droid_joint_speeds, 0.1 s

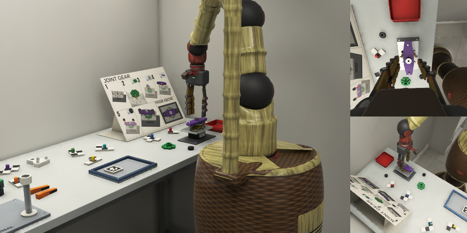R joints 35 17 30 86 0 46 51, 520 -335 125, 0 0 -100, -100 -6 0, 56. Torso joints 244. Camera -708 1163 599, 65 -72 -25, -74 -67 -1

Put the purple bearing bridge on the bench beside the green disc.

[0.00, 0.00, 0.00, 0.00, 0.00, 0.00, 0.00, 0.57, 0.000]
